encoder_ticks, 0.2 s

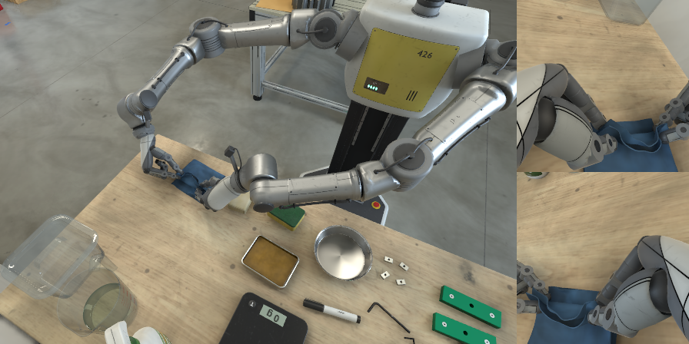R joints 24 78 -27 81 120 -62 24, 584 -504 35, -20 79 -58, 90 -8 -42, 0, tips 17 42 135, 19 55 136, 7 48 68, -11 47 60. L joints 80 -6 -75 41 -100 31 -102, 595 -408 36, -30 -75 -58, -94 13 31, 0, tips 17 -43 133, 18 -57 134, 7 -48 68, -11 -46 60. Torso joints 736. Camera 948 -49 759, -54 -26 -80, -44 90 1
2326,2938,1746,2975,3411,1345,2325,0,17,42,135,19,55,136,7,48,68,-11,47,60,2956,1977,1198,2519,915,2399,885,0,17,-43,133,18,-57,134,7,-48,68,-11,-46,60,736

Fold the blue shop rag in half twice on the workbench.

2330,2930,1744,2965,3407,1343,2319,0,19,57,130,21,43,131,7,47,75,-11,46,65,2966,1976,1162,2505,964,2377,870,0,18,-53,130,19,-48,131,7,-48,73,-11,-45,66,737
